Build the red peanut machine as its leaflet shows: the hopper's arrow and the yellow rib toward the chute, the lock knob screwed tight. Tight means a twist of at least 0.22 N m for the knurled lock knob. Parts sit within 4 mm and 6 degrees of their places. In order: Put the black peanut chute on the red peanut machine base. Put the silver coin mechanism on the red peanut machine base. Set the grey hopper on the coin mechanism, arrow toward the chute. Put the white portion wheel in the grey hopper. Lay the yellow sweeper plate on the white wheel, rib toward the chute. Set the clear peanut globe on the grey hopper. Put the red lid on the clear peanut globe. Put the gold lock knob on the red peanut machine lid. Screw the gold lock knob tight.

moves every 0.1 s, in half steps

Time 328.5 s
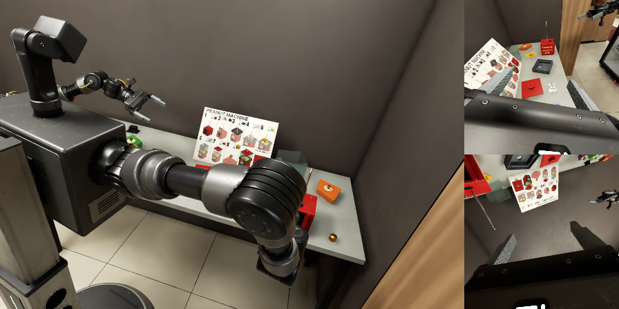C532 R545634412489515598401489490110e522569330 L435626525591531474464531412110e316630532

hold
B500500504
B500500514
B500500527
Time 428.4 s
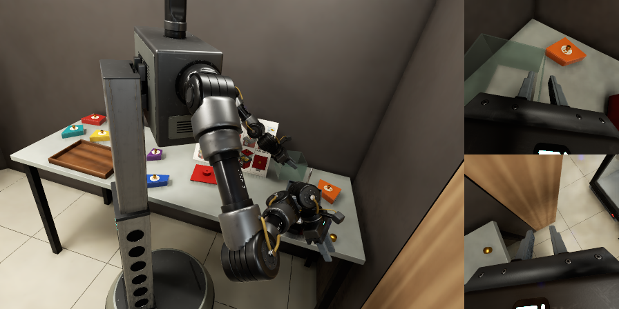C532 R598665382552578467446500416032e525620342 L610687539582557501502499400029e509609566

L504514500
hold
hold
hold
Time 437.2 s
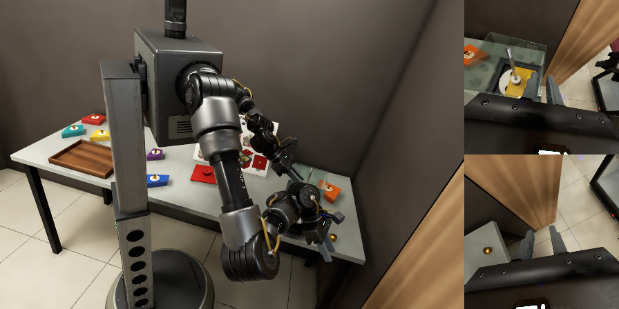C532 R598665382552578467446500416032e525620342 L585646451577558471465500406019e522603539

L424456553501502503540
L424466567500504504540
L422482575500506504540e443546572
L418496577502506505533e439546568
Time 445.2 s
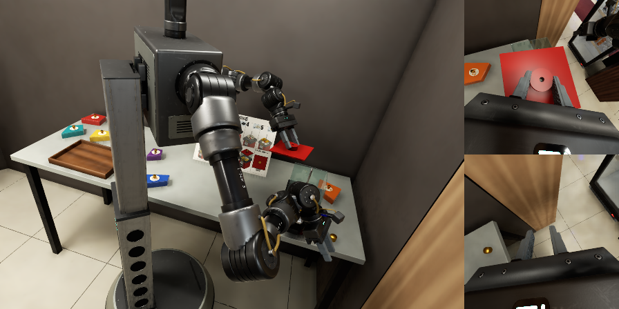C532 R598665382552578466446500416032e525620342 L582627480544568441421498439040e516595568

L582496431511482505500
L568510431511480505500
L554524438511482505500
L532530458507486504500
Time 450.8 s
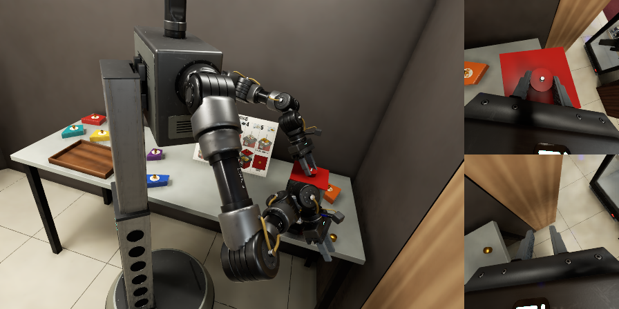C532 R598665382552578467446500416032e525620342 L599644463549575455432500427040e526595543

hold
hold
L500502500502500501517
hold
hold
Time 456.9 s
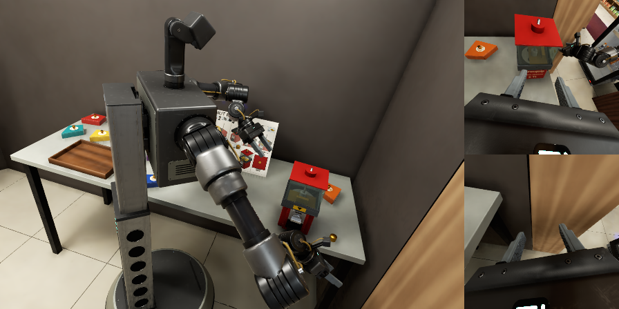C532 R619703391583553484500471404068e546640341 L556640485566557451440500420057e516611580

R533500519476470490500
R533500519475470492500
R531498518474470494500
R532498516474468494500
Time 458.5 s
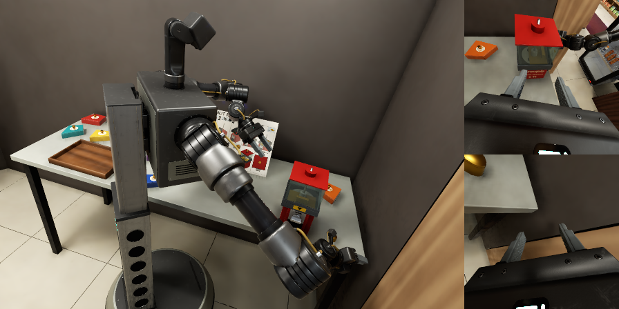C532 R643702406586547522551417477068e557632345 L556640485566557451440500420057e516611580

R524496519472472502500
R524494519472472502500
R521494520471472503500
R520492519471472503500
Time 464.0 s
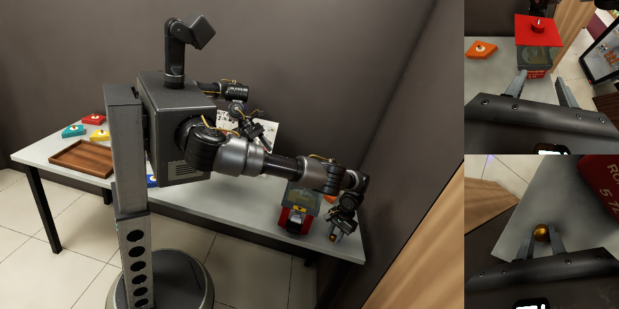C532 R635710441500600500445500584028e587613413 L556640485566557451440500420057e516611580

hold
hold
R500484500
R500452500
R500428500
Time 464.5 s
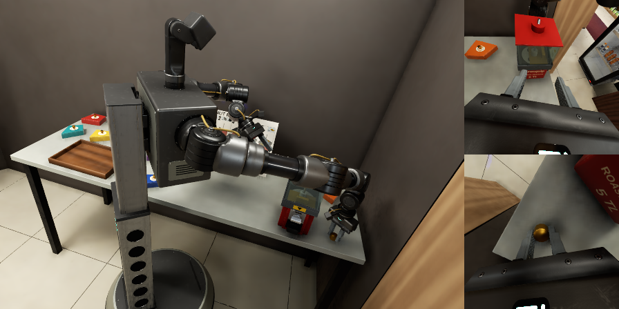C532 R635706441500600500445500584028e588610411 L556640485566557450440500420057e516611580

R497426501
R498446499
R500474500
R500494500
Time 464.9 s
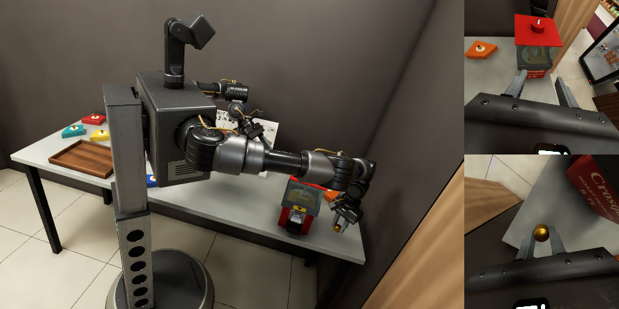C532 R634695441500600500445500584028e589603407 L556640485566557450440500420057e516611580

hold
hold
R505478503504492500500
R510456507507482499500
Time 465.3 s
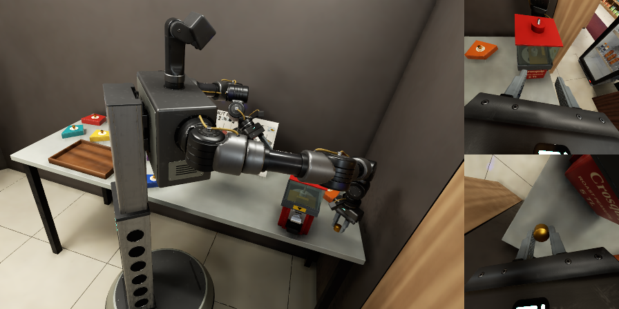C532 R635694441500600501444499583028e589602407 L556640485566557451440500420057e516611580

R515430510510474498500e503448486
R514414512513468497500
R511404514513464497500
R505400516511462496500
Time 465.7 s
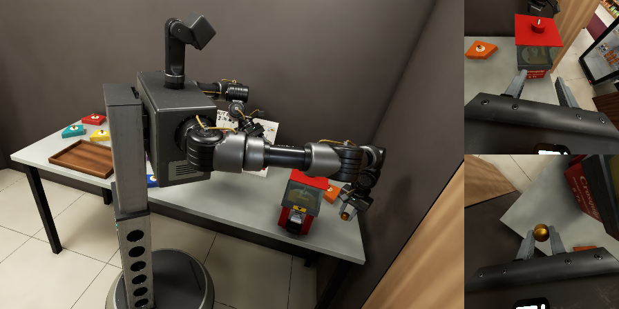C532 R638680443501600508430495571028e589591403 L556640485566557450440500420057e516611580

R497398519506462496500
R487398521504462496500e490422493
R477400524504462497500e486418493
R466400523502462496500e483420494
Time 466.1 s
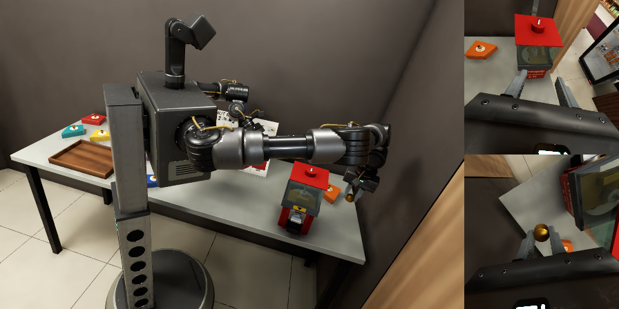C532 R636656448501599513411495545028e587576401 L556640485566557450440500420057e516611580

R453406526500462496500e480422495
R443412529497462496500
R430422532496462496500e476428499
R420434534493462496500e472428506
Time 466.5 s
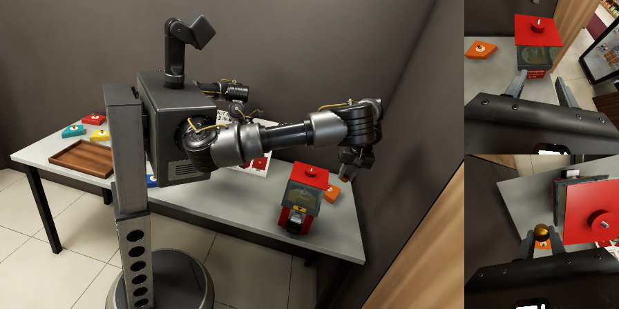C532 R625638453501599512402498520028e583560400 L556640485566557450440500420057e516611580

R409450534490462497500
R403466536487462498500
R407490534487466500500e480460530
R420512529487472500500e484468537
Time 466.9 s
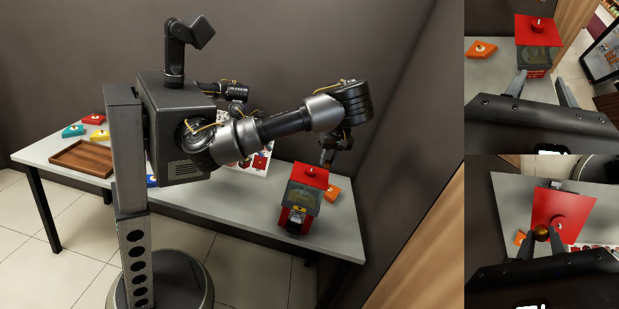C532 R606631461501600504400501493028e578550403 L556640485566557450440500420057e516611580

R444526521490480502500
R469530513495488502500
R487522504
hold
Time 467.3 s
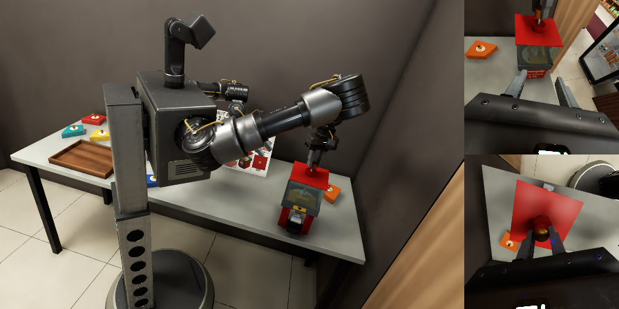C532 R598636464500600499401500483028e578549408 L556640485566557450440500420057e516611580

hold
hold
hold
hold
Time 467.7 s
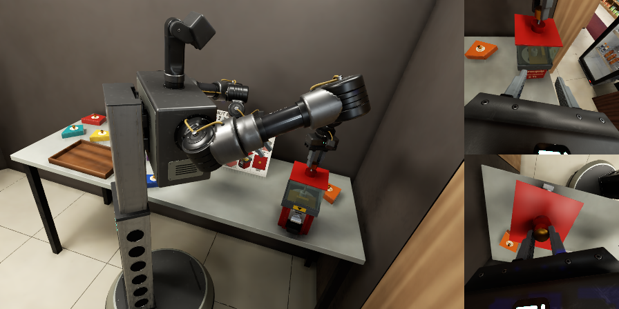C532 R598636464500600499401500483028e578549408 L556640485566557450440500420057e516611580

hold
R500502500
R499506502
R496508503
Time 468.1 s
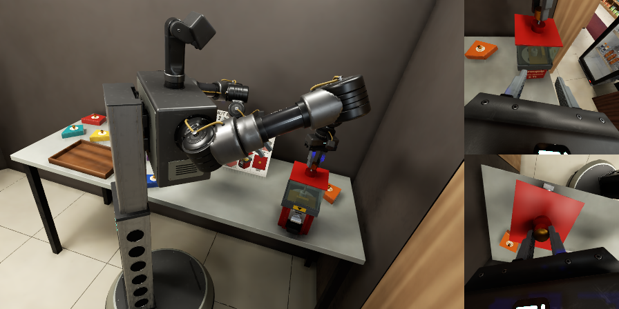C532 R598637464500600499401500483028e578549408 L556640485566557451440500420057e516611580

R497510501
R500512500
R500510500
R500506500
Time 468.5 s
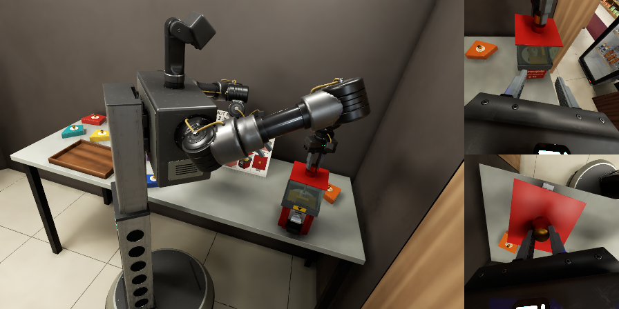C532 R598639464500600499401500483028e579551408 L556640485566557451440500420057e516611580

hold
hold
R500502500501522498500
R500502500501548498500
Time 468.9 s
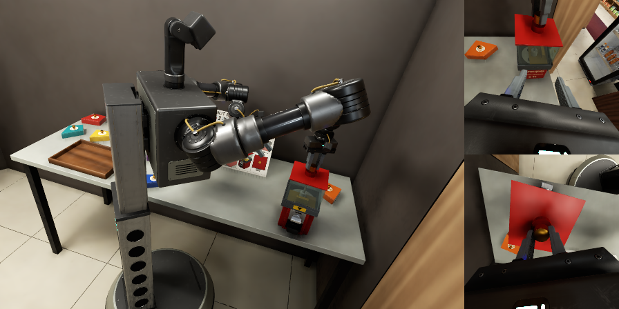C532 R598639464500600500401500489028e579551408 L556640485566557451440500420057e516611580

R500502500501578498500
R500502500501600498500e506514496
R500502500501612498500e500500500
R500502500500614500500e497496501
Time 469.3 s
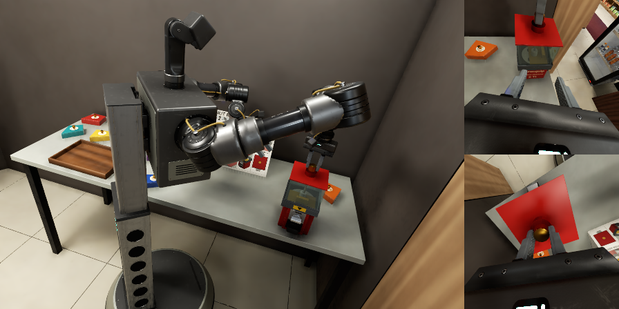C532 R598639464500600500420500560028e580553407 L556640485566557451440500420057e516611580

R498502499500616500500
R497502501500612500500e500500500
R497502501500614500500
R497502501501614498500e503506499
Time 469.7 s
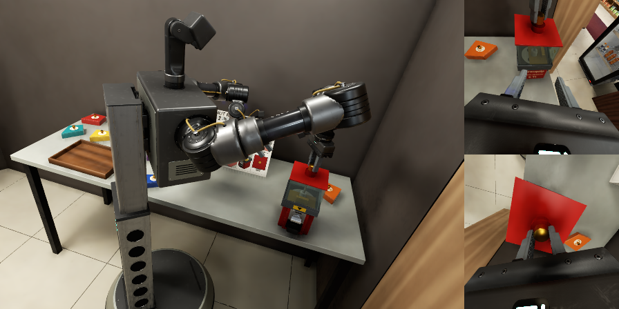C532 R598639464500600500479500598028e580553407 L556640485566557450440500420057e516611580

R497502501500614500500e499498502
R496502503500614500500
R496502503500614500500e502502501
R498502504500614500500e496494503
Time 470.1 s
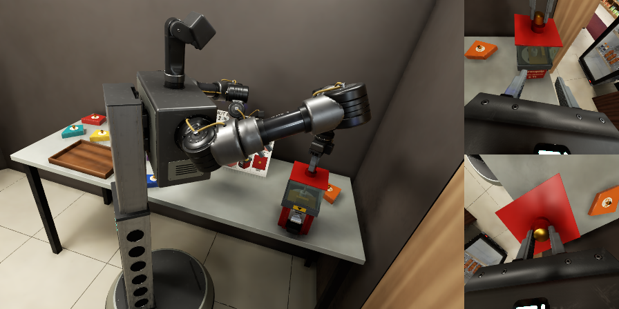C532 R598639463500600499565500576028e580553407 L556640485566557451440500420057e516611580

R498502504501612498500
R498502504501614498500e503506499
R498502504503616499500e500498500
R500502504503614499500
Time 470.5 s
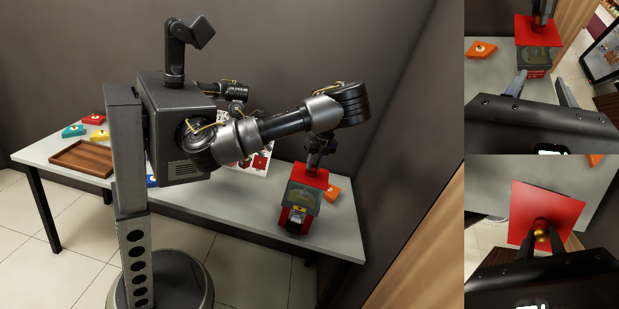C532 R598640463500600499600500504028e580553407 L556640485566557451440500420057e516611580

R500502504501614498500e499500502
R500502504501614498500e498496504
R500502504501614498500
R502502505501612498500
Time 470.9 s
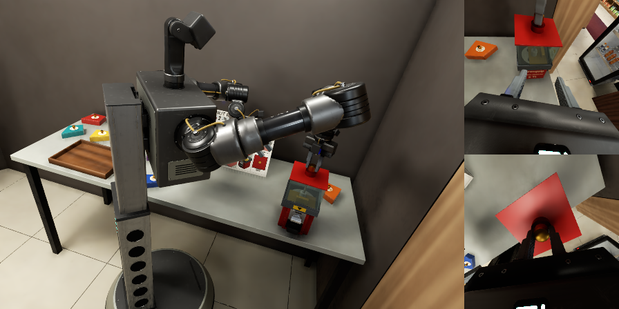C532 R597640463500600499572500431028e580553407 L556640485566557451440500420057e516611580

R502502505501598498500e505514498
R503502504501576498500e499500502
R503502504501544498500
hold
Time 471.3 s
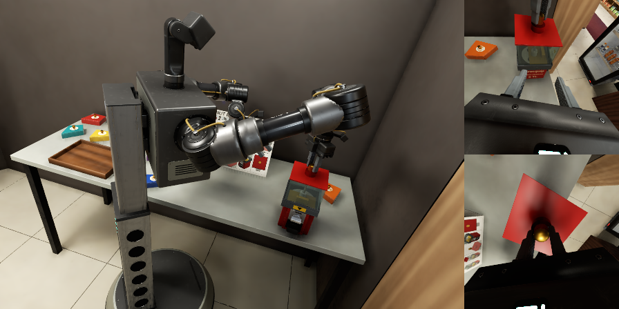C532 R597640463500600500535500406028e580554407 L556640485566557451440500420057e516611580

hold
hold
R503502504500494500515
R503500504500482500511
R503500504501446498500
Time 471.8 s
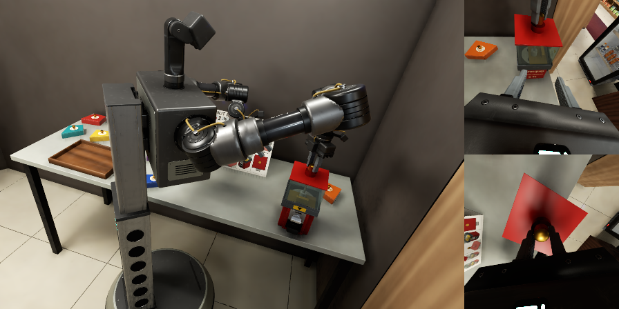C532 R597640464500600500538500408032e580554407 L556640485566557451440500420057e516611580

R501500503500410500500e491482504
R500500500500392500500
R498498499500388500500
R498500499500390500500e490482506
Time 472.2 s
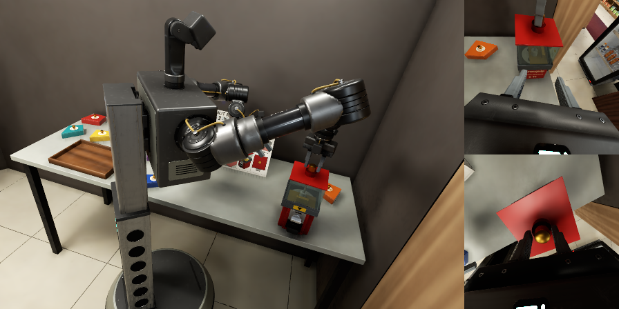C532 R598640464500600500589500454039e579551408 L556640485566557451440500420057e516611580

R500500500500388500500
R500500500500388500500
R500498500500388500500e497496501
R500498500500388500500
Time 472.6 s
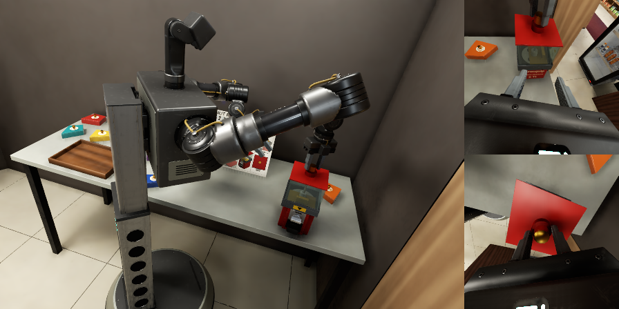C532 R598640464500600500595500531039e577548409 L556640485566557451440500420057e516611580

R501500498500388500500
R500500500500390500500e502502501
R500500500498388499500
R500500500500388500500e503504499
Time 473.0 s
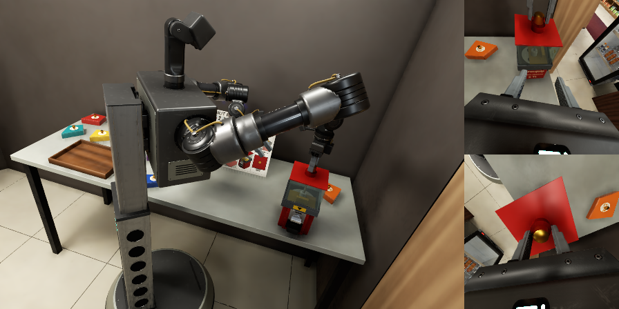C532 R598640464500600500544500590039e577548409 L556640485566557450440500420057e516611580

R500500500500388500500
R500500500500388500500
R500500500500388500500e503504499
R499500502500388500500
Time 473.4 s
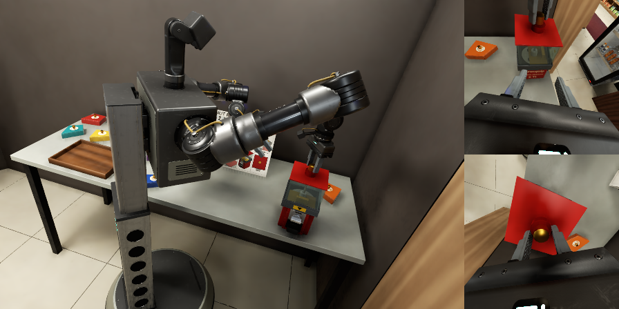C532 R598640464500600500466500594039e577548409 L556640485566557451440500420057e516611580

R500500500500388500500
R500500500500388500500e501502498
R498500499500388500500
R500500500500390500500e504506497
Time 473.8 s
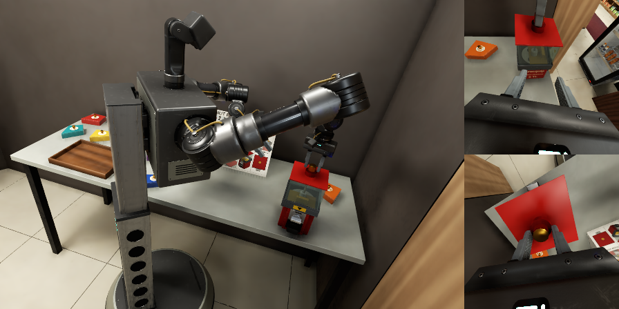C532 R598640464500600500413500550039e577548409 L556640485566557451440500420057e516611580

R500498500500388500500
R500500500499388502500
R498500499500388500500e503504499
R499500502500388500500
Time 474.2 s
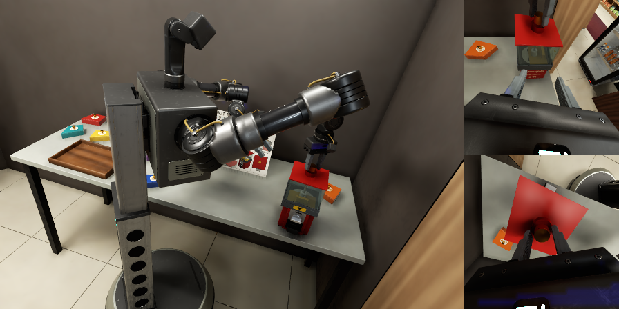C532 R598640464500600500407500463039e577548409 L556640485566557450440500420057e516611580

R500500500500388500500
R501498498500388500500
R498498499500394500500
R500498500500420500500
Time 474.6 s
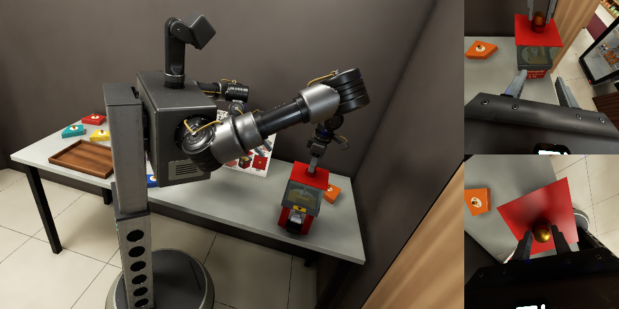C532 R598640464500600500461500408039e576546410 L556640485566557451440500420057e516611580

R500500500500454500461
R500500500500484500500
R500500500500512500500
R500500500500552500500
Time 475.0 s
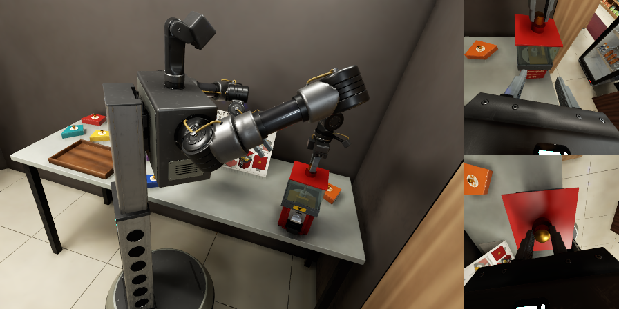C532 R598640463500600500476500403028e575545410 L556640485566557451440500420057e516611580

R499500502500588500500
R499500502500606500500
R499500502500608500500
R499500502500610500500
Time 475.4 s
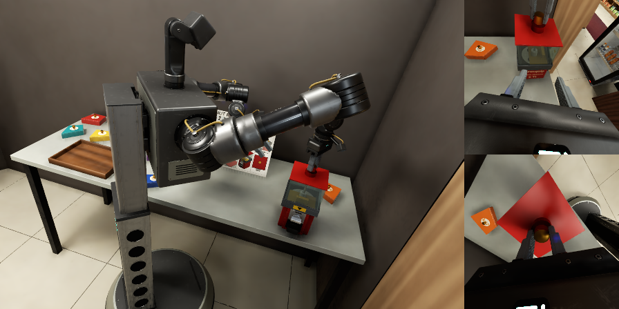C532 R598640463500600500421500439028e577549408 L556640485566557451440500420057e516611580

R499500502500612500500e508514497
R500500504500612500500
R500500504501608498500
R501500503501608498500
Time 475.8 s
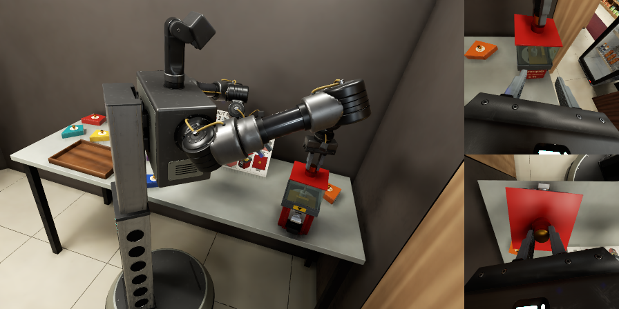C532 R598640463500600500401500514028e579552408 L556640485566557451440500420057e516611580

R501500503501608498500e504510497
R501500503501608498500e497496501
R501500503501610498500
R501500503501610498500e502502501
